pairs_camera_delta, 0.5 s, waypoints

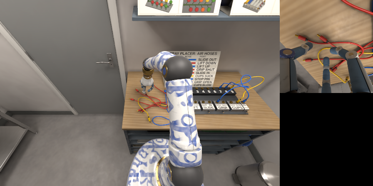R 49 -20 874, -2 62 79, 57 65 -50, 42, tips 0 -47 147, 17 10 147, -17 10 147. Base. Head 0 50. Camera 734, 0 -64 -77

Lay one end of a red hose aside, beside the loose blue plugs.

position x=+10 y=+13 z=+19 rotation rx=-2.7 ry=+3.8 rz=+2.2 grip=+1 thumb thumb_x=+0 thumb_y=-1 thumb_z=+0 index index_x=-1 index_y=-1 index_z=+0 middle middle_x=+0 middle_y=+0 middle_z=+0
